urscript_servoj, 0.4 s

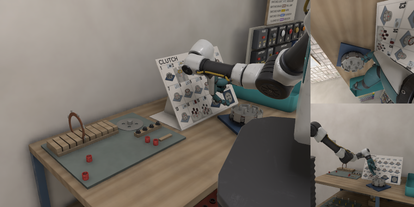R joints 20 44 66 8 -102 -41, 280 -663 142, -78 -49 -38, 48 -9 -87, 85, tips 15 -4 125, 24 96 126, 6 96 126, -10 40 66, -21 39 60. Torso joints 439. Base. Camera 83 389 512, 42 -83 -37, -89 -46 -1
servoj([0.3434, 0.7694, 1.1443, 0.1480, -1.7850, -0.7081])
rq_move(29)
set_thumb([0.015, -0.004, 0.125])
set_index([0.024, 0.096, 0.126])
set_middle([0.006, 0.096, 0.126])
set_ring([-0.010, 0.040, 0.066])
set_little([-0.021, 0.039, 0.060])
set_torso([0.439])
set_base([0.000, 0.000, 0.0000])

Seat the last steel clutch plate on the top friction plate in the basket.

servoj([0.1813, 0.8864, 1.2558, 0.2075, -1.6920, 0.1093])
rq_move(17)
set_thumb([0.015, -0.006, 0.125])
set_index([0.023, 0.099, 0.125])
set_middle([0.006, 0.099, 0.125])
set_base([0.000, 0.000, 0.0002])
